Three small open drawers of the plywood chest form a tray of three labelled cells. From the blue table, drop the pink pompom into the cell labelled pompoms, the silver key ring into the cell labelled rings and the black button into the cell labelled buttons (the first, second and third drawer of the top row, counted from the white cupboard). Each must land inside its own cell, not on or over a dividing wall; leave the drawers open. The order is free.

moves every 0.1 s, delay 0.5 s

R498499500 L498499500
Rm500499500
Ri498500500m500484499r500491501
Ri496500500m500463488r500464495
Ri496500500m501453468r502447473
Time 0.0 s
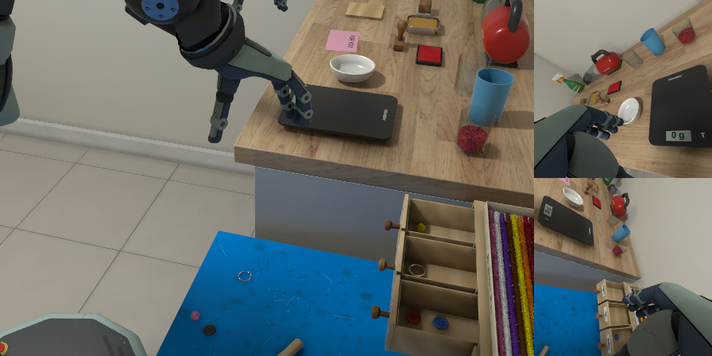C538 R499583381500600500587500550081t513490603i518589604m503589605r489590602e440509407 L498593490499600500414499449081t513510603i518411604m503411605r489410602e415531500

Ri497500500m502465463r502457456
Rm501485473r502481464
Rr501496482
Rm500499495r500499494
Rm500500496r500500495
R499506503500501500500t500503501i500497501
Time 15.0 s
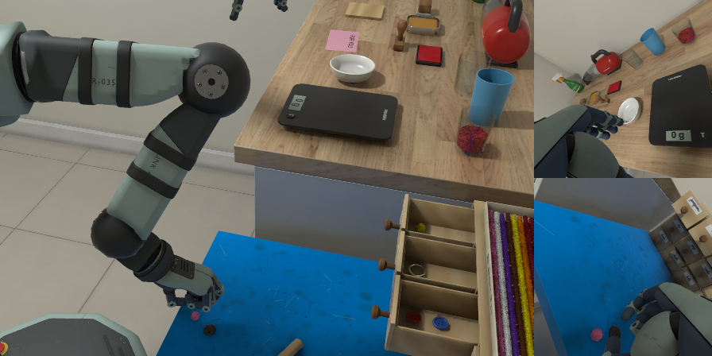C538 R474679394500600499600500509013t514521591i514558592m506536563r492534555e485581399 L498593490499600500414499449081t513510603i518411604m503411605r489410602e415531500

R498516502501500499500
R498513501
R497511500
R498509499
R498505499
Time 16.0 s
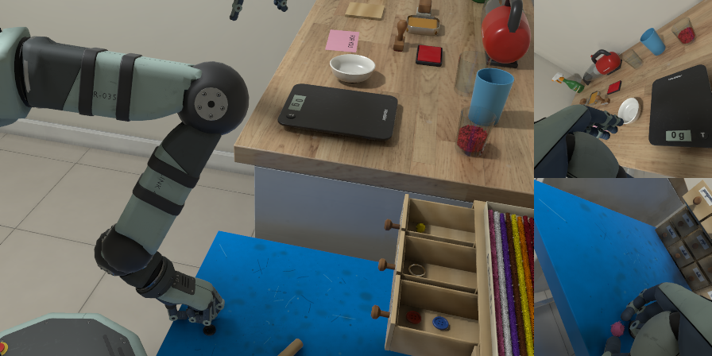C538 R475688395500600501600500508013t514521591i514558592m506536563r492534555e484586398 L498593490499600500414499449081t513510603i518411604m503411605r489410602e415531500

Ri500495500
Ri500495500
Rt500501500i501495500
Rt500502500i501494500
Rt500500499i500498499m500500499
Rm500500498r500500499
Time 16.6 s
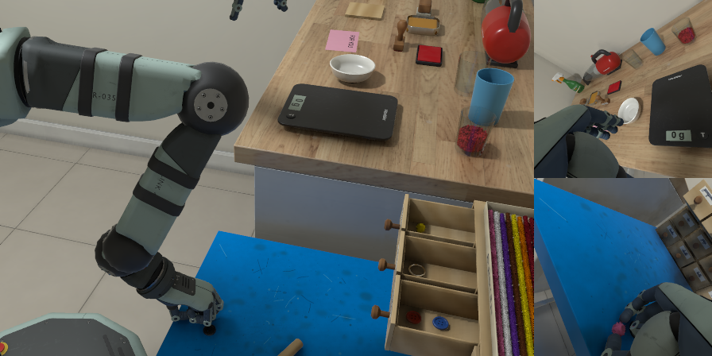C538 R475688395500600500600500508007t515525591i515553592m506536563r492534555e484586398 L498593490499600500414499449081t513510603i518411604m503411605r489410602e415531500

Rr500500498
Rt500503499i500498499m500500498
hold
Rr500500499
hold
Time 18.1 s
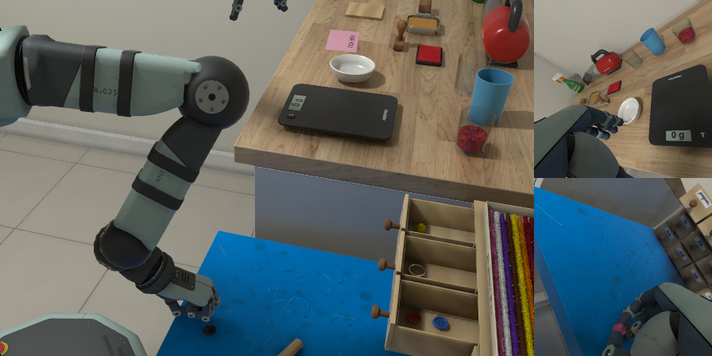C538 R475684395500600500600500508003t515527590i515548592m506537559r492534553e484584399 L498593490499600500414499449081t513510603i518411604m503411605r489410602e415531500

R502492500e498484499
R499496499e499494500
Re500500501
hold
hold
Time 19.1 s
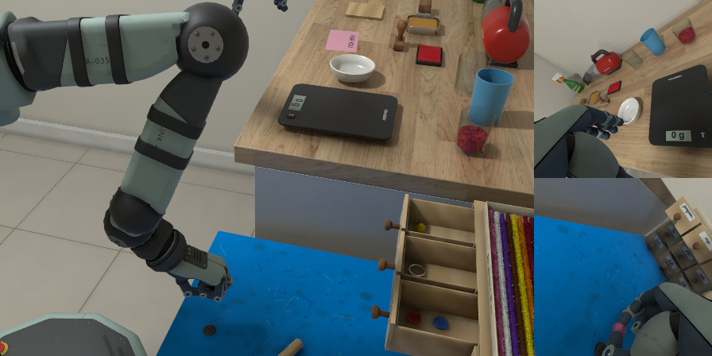C538 R480674396500600500600500509003t515527590i515548592m506537559r492534553e484568399 L498593490499600500414499449081t513510603i518411604m503411605r489410602e415531500

R536477504
R541475505
R544473505499500499500
R544473505
R545473506500501498500
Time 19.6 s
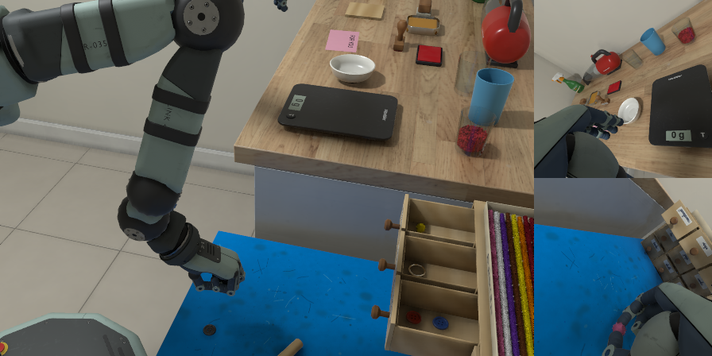C538 R486670396500600500600499509003t515527590i515548592m506537559r492534553e482560404 L498593490499600500414499449081t513510603i518411604m503411605r489410602e415531500

R545473506
R546472506
R546473506500500499500
R546474506500500498500
R547477506
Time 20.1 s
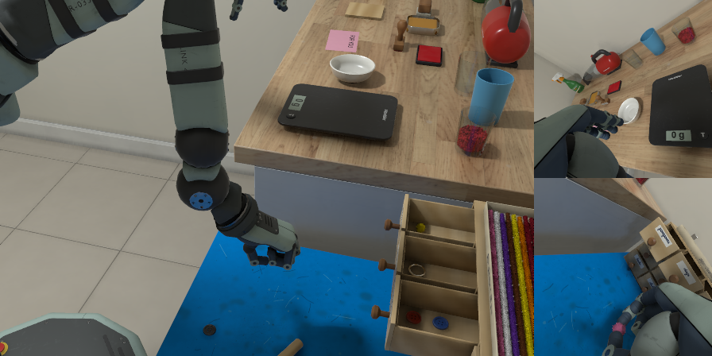C538 R509657399502600500600498509003t515527590i515548592m506537559r492534553e475543410 L498593490499600500414499449081t513510603i518411604m503411605r489410602e415531500

R548480506
R550485506500500499500
R551490506500500498500
R547495506
R540498505499501498500
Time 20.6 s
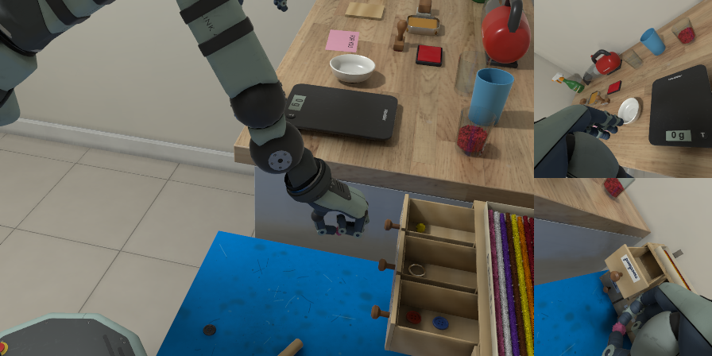C538 R534643402504600500600496507003t515527590i515548592m506537559r492534553e472538411 L498593490499600500414499449081t513510603i518411604m503411605r489410602e415531500

R531502503
R523505502
R514506500
R507506499
R502503499
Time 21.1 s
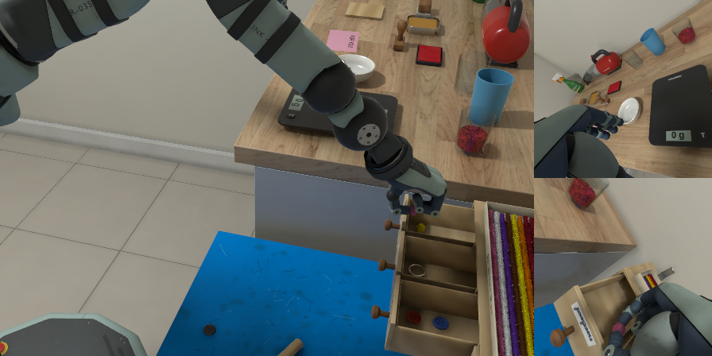C538 R561637405505600501600495507003t515527590i515548592m506537559r492534553e478547408 L498593490499600500414499449081t513510603i518411604m503411605r489410602e415531500

hold
hold
R498499500
hold
Rt500501500i500499500
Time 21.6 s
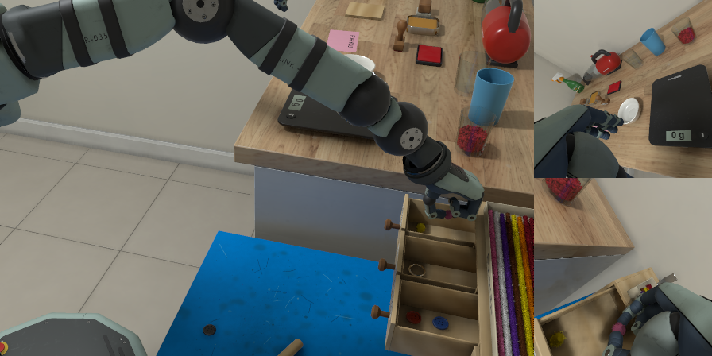C538 R573640406506600500600494506003t515527590i515548592m506537559r492534553e482559405 L498593490499600500414499449081t513510603i518411604m503411605r489410602e415531500

R498498501t501500500i500499500
R498497501t500499500i500501500
hold
R498497500t500499500i500502500
R498497500t500498500
R495493501t499495500i499505499
R489486502t499492501i499509499m500500502r500500501
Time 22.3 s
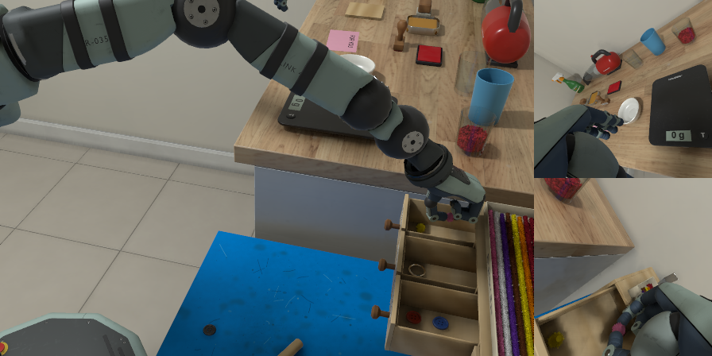C538 R573640406507600500600493506003t515527590i515548592m506537559r492534553e482560405 L498593490499600500414499449081t513510603i518411604m503411605r489410602e415531500

R479483502t499495501r500500502
R466486501500502500500t500498500m499500503
R455493499500503501500r500500502
R449501496500503501500
R448510493500503501500t500501500
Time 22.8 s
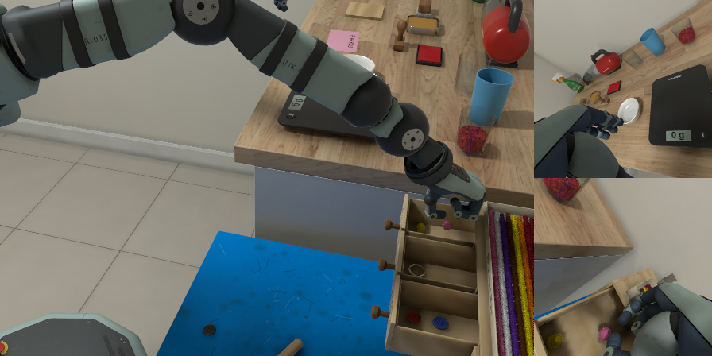C538 R573639406507600500600493506007t515524590i515551592m506537559r492534553e482558405 L498593490499600500414499449081t513510603i518411604m503411605r489410602e415531500

R449516492500504501500
R451521491500504502500e495495508
R452523490501504502500e499501506
R453525489500504501500
R454525489500503501500
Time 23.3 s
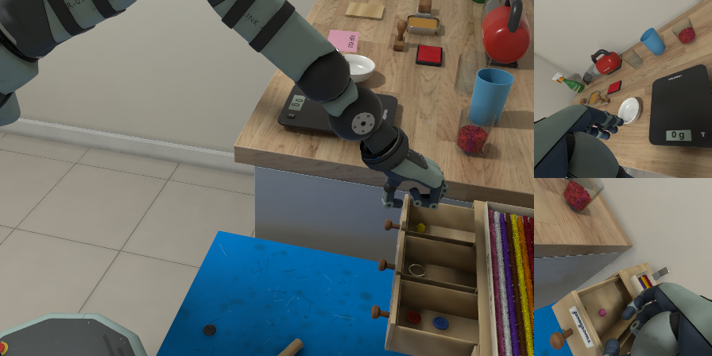C538 R555634405507600500600493503016t514519591i514559591m505536562r492534555e474541410 L498593490499600500414499449081t513510603i518411604m503411605r489410602e415531500

R453526489500503501500
R453526489500504501500
R453525489500504501500
R453525489500503502500
R453526489500503501500
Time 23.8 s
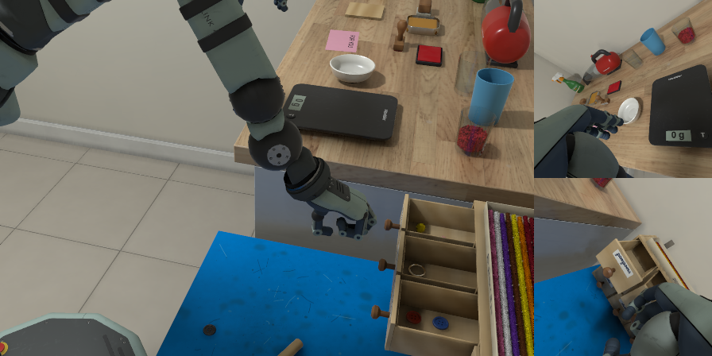C538 R529646400505600500600495496015t514520591i514559591m505536562r492534555e472538413 L498593490499600500414499449081t513510603i518411604m503411605r489410602e415531500

R454527489500504501500
R457528489500504501500
R460529490500503501500
R467527493500502501500
R477522495500502501500
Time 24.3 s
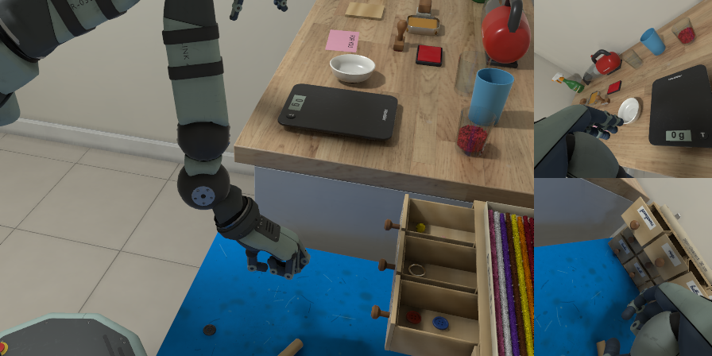C538 R505660394503600500599497490015t514520591i514559591m505536562r492534555e476546412 L498593490499600500414499449081t513510603i518411604m503411605r489410602e415531500

R487514497
R494506499
hold
hold
hold
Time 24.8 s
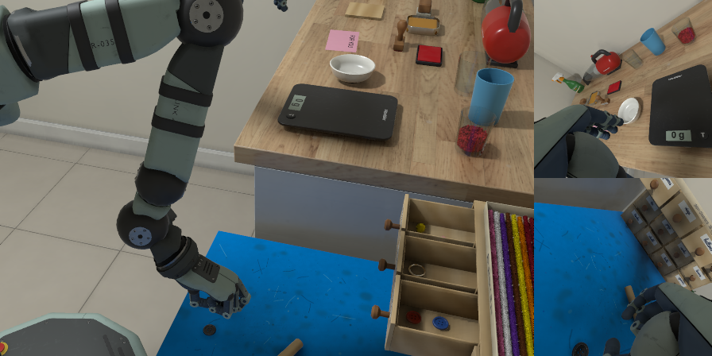C538 R484675389501600500599499485015t514520591i514559591m505536562r492534555e483565410 L498593490499600500414499449081t513510603i518411604m503411605r489410602e415531500

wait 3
R500500501
hold
R499499500
hold
R499500500
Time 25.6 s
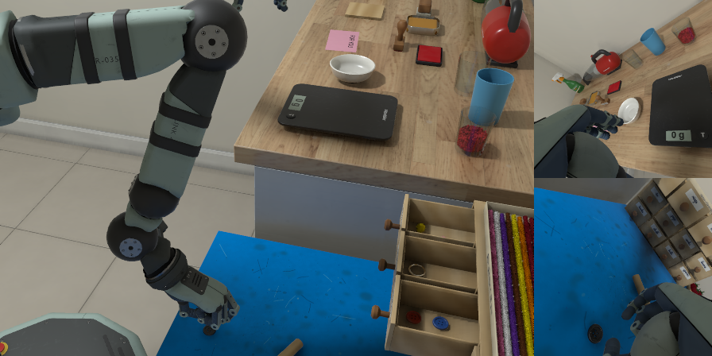C538 R481679388500600500599500483015t514520591i514559591m505536562r492534555e483570409 L498593490499600500414499449081t513510603i518411604m503411605r489410602e415531500

R499507501
R500515501500501500500
R500516500
R500514500
R499512500
R498510501
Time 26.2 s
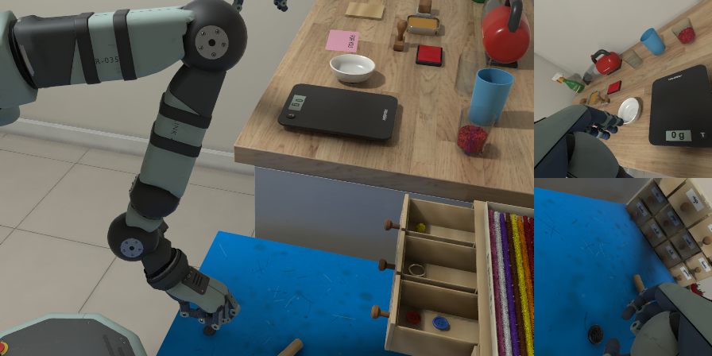C538 R481680388500600500599500483015t514520591i514559591m505536562r492534555e483570409 L498593490499600500414499449081t513510603i518411604m503411605r489410602e415531500

hold
R499501500
hold
Rt501503500i500498501
Rt501505500i500496501
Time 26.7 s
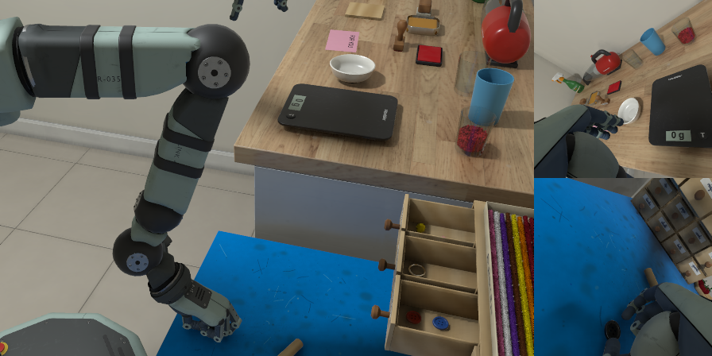C538 R481688389500600500598500482015t514520591i514559591m505536562r492534555e484577406 L498593490499600500414499449081t513510603i518411604m503411605r489410602e415531500

hold
Ri500496501
Rt500502500i501496501
Rt499498499i500500501
Rt499500499i500498499m500500499r500500499
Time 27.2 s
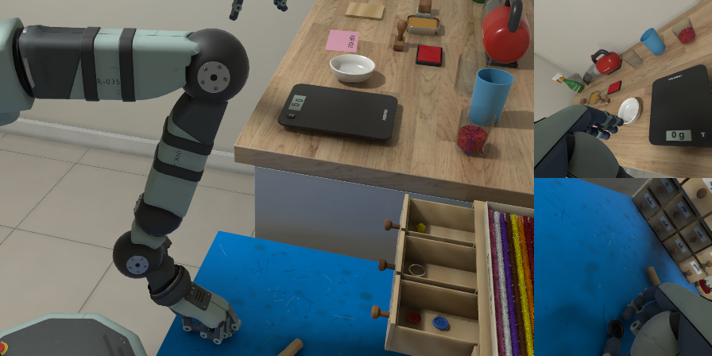C538 R481689389500600500598500482014t514521591i514558591m505536562r492534555e484579405 L498593490499600500414499449081t513510603i518411604m503411605r489410602e415531500

R498501501t500502499i500497499m500500498r500500498
Ri500496499m500500497
Rt501503499r500500498
Rm500500498r500500498
Rm500500498r500500498
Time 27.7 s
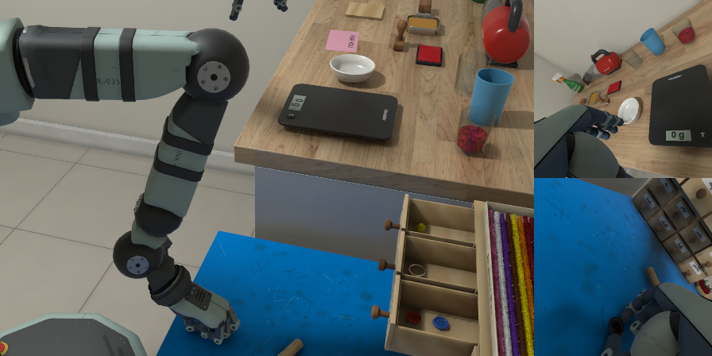C538 R482689389500600500598500482010t514523590i515555591m505536562r492534555e484579405 L498593490499600500414499449081t513510603i518411604m503411605r489410602e415531500

Rt500503499r500500498
hold
R499499500
R499495500
R499492500
R499491501t501504499i501495498m500500499
R501489500t501505499i501494498r499501499
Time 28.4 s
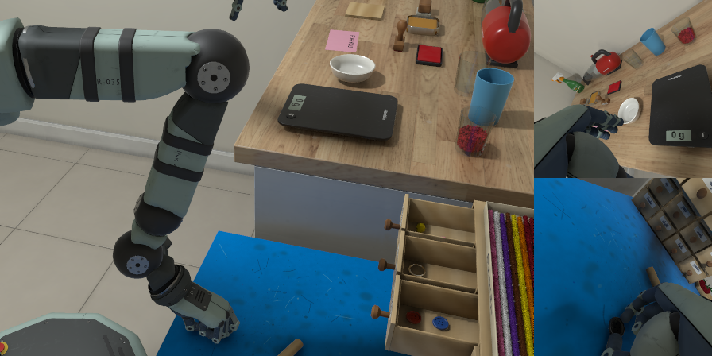C538 R481689389500600500598500482008t514524590i515554591m505536558r492534551e484579405 L498593490499600500414499449081t513510603i518411604m503411605r489410602e415531500

R503487499m500501498
R506484498t500507497i501493497r500501498
R508481497t500508497i501493497m500500498
R508480497m500500498r500501498e496482509
R507483497
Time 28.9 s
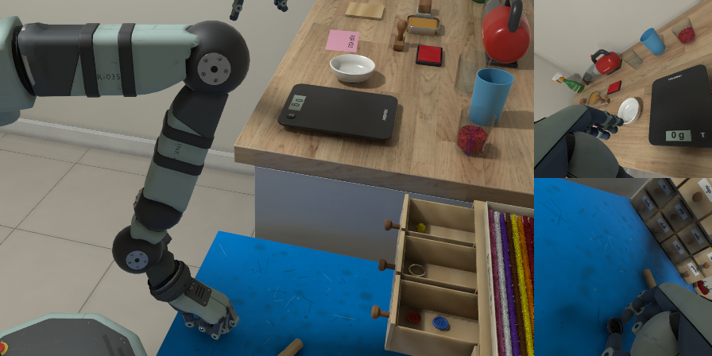C538 R481686389500600500598500482008t515524590i515553591m505536557r492534551e484576406 L498593490499600500414499449081t513510603i518411604m503411605r489410602e415531500

R504489498
hold
R499498500
hold
hold
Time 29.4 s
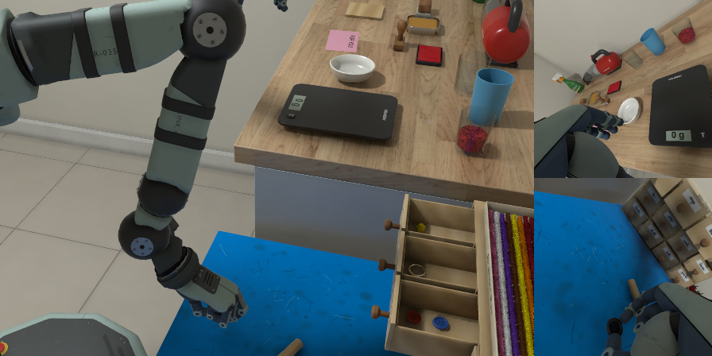C538 R486677387500600500598500483008t514524591i515553592m505537554r491536548e483567410 L498593490499600500414499449081t513510603i518411604m503411605r489410602e415531500

R503496499
R508493497500500499500
R513488495
R518484492m500501499r500500499
R524479491500501499500
R529475489
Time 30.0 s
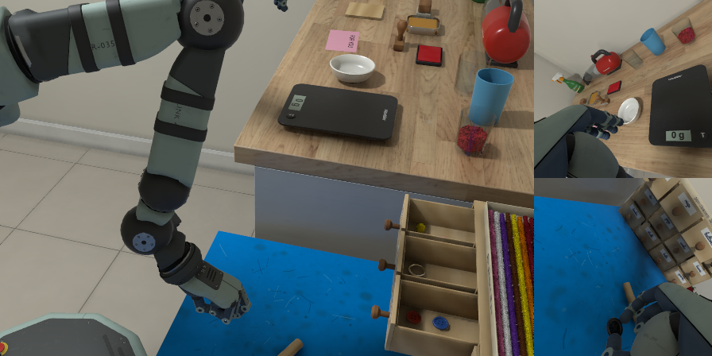C538 R486675387500600500598500483008t514524591i515553592m505537554r491536548e482564410 L498593490499600500414499449081t513510603i518411604m503411605r489410602e415531500

R534471487500501499500
R537469486500501499500
R538468486499501498500
R539467485499501498500
R539468485
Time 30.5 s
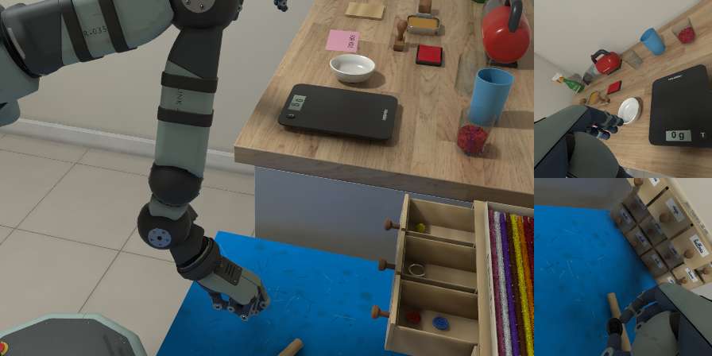C538 R495668384501600500598499482009t514524591i515553592m505538553r491536547e481556408 L498593490499600500414499449081t513510603i518411604m503411605r489410602e415531500

R539469485500501499500
R540471485500501498500
R542474484499501498500
R544479483499501498500
R545485483
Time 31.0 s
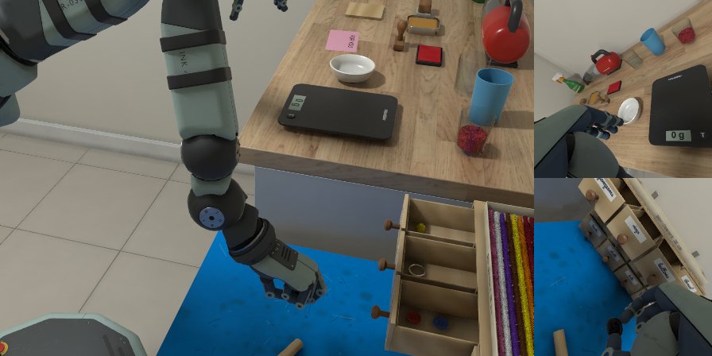C538 R515652376503600499598497480009t514524591i515553592m505538553r491536547e476542404 L498593490499600500414499449081t513510603i518411604m503411605r489410602e415531500

R542492484500501499500
R539497486
R532502488499501498500
R523505491
R515506495t500505498i501494498
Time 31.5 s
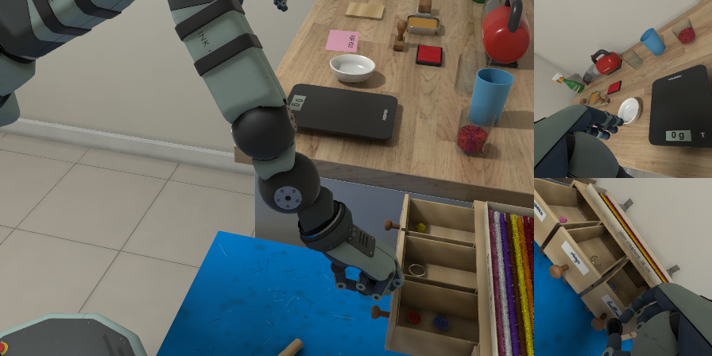C538 R538638368506600498597494478009t514524591i515553592m505538553r491536547e475539399 L498593490499600500414499449081t513510603i518411604m503411605r489410602e415531500

R508506497t500503498i501496498
R502504499m500499501r500500501
Rm500499502r500499502
hold
hold
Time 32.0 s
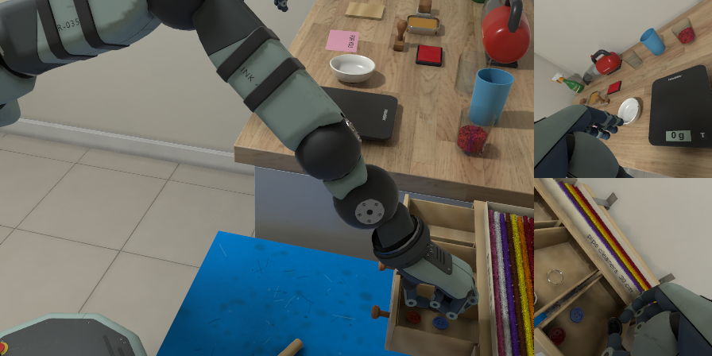C538 R558638361507600498597493477009t514524591i515553592m505538553r491536547e480550392 L498593489499600500414499449081t513510603i518411604m503411605r489410602e415531500

R499499500
R499499500
Rt500502499i500498499
R498498501t500500501i500499500
R498497501t500499500i500501500
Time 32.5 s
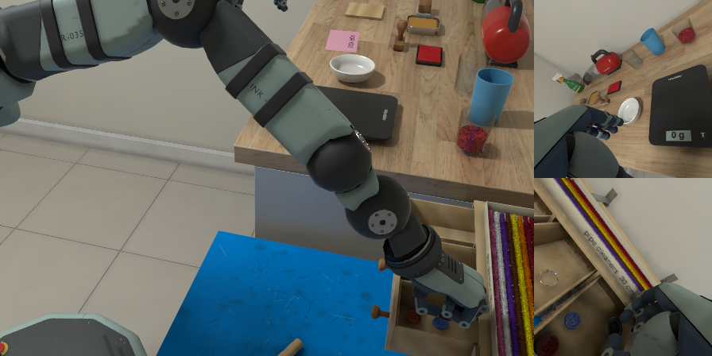C538 R560640360507600498597492477008t514524591i515553592m505537555r491535549e481553390 L498593490499600500414499449081t513510603i518411604m503411605r489410602e415531500

hold
R499497500t500498500i500503500m500500501r500500501
R499497500t499495500i499506500m500499504r500499503
R496493501t499493500i499508500m500500505r500499504
R493486502m500500505r500499504
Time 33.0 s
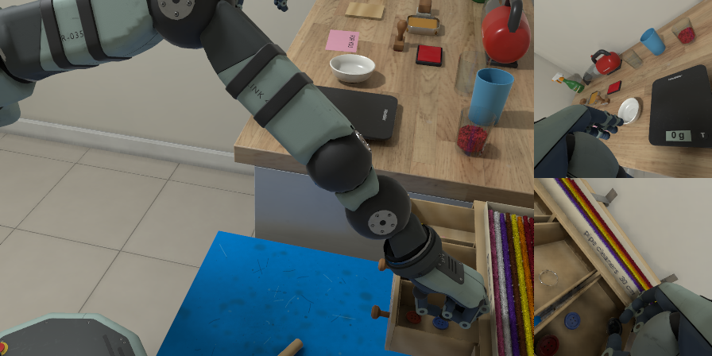C538 R560640360507600498597492477008t514524591i515553592m505537555r491535549e481553390 L498593490499600500414499449081t513510603i518411604m503411605r489410602e415531500

R485480505m500500504r500500504
R475477507
R465478510
R459480511e484470518
R459483511e483474518
